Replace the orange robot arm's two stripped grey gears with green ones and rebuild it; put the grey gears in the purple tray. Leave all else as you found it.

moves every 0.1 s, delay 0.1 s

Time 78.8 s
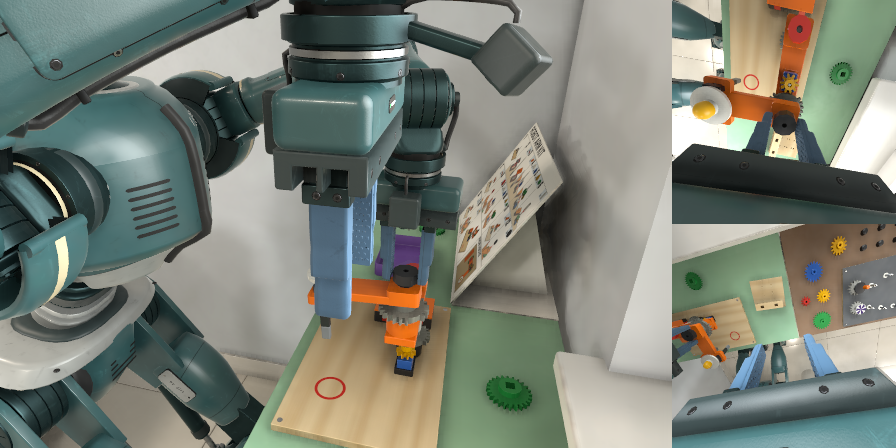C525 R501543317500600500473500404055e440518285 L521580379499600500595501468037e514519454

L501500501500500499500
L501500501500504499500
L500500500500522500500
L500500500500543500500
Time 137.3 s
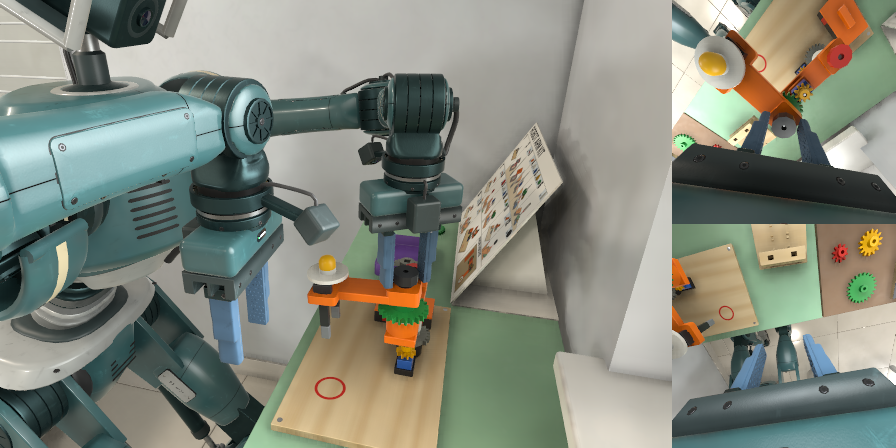C525 R477577346500600500474499404053e438523283 L521581380500600500596500528039e520543453

L500500500500496499500
L500500500500477499500
L500500500500457500500e500496501
L500501500500448500500
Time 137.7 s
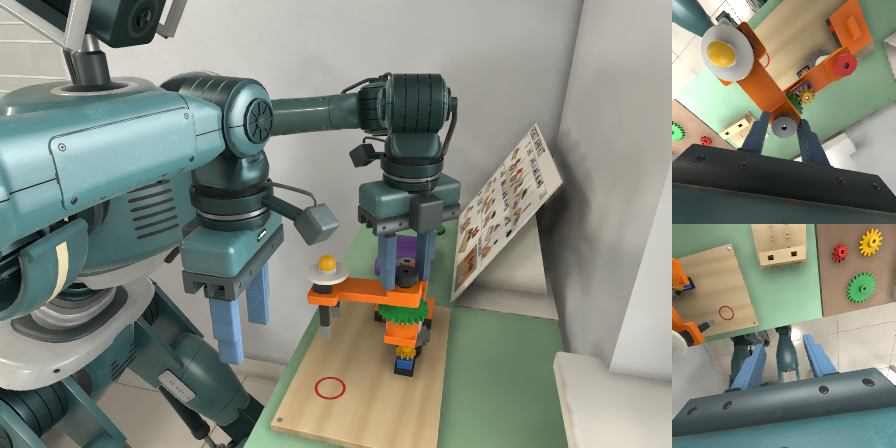C525 R477577346500600500474499404053e438523283 L521581380500600500587500549039e520542453

L500501500500446500500
L499501500500445500500e499495501
L500499499500446500500
L500499499500446500500
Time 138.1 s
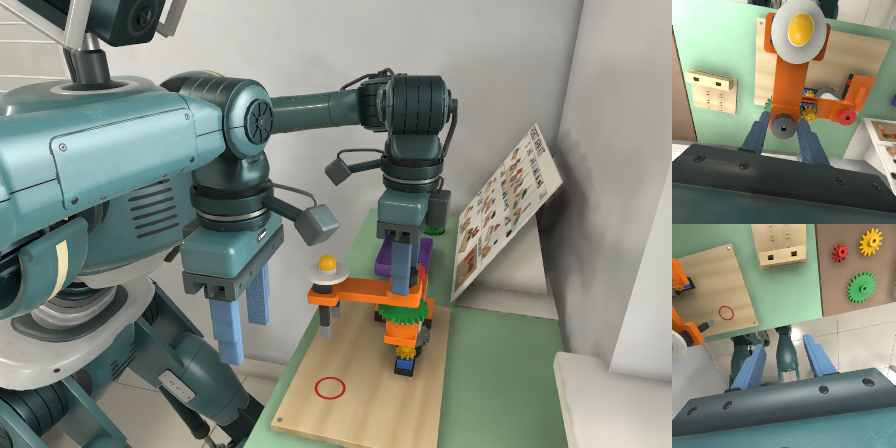C525 R477577346500600500474499404053e438523282 L520581380500600500535500594039e520541453

L500500500500445500500
L500500500500445500500e499494501
L500500500500446500500
L500500500500446500500
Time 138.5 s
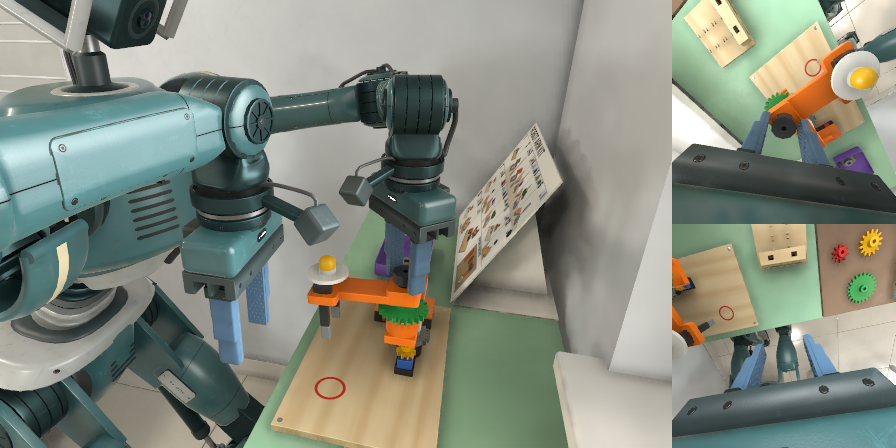C525 R477577346500600500474499404053e438523283 L520581379500600500448500586039e520539453

L500500500500445500500
L500499500500445500500e499493501
L500499499500446500500
L500500500500446500500
